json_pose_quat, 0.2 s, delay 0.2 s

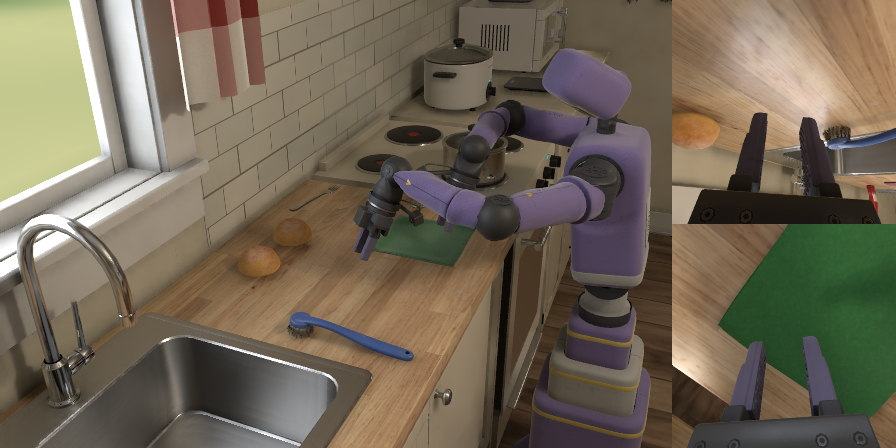R 349 161 67, 26 29 -92, 70 -71 -3, 29. L 458 372 83, 31 31 -90, -70 71 0, 25. Camera -70 1493 759, 42 -79 -44, -90 -44 -5
{"right": {"position": [0.349, 0.161, 0.067], "rotation": [0.087, -0.908, -0.370, -0.176], "gripper": 0.029}, "left": {"position": [0.458, 0.372, 0.083], "rotation": [0.207, -0.369, 0.902, 0.085], "gripper": 0.025}}

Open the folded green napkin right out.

{"right": {"position": [0.336, 0.201, 0.050], "rotation": [0.106, -0.863, -0.454, -0.193], "gripper": 0.026}, "left": {"position": [0.459, 0.372, 0.083]}}
